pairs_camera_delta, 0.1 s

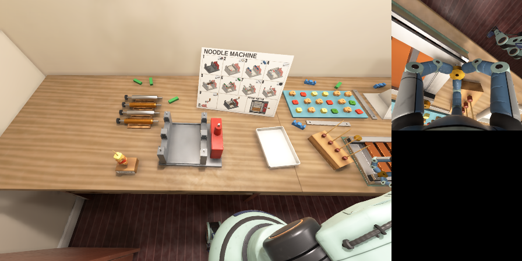R 739 180 649, 0 54 84, -100 5 -4, 21, tips 0 -17 130, 16 9 131, -17 10 131. Base. Head 0 57. Camera 696, 0 -54 -84

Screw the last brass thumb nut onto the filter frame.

position x=+2 y=+1 z=+2 rotation rx=+0.0 ry=-0.1 rz=+0.1 grip=-15 thumb thumb_x=+0 thumb_y=+6 thumb_z=-3 index index_x=-8 index_y=-4 index_z=-4 middle middle_x=+11 middle_y=-7 middle_z=-7 | base forward=+0 left=+0 turn_left=+0.0
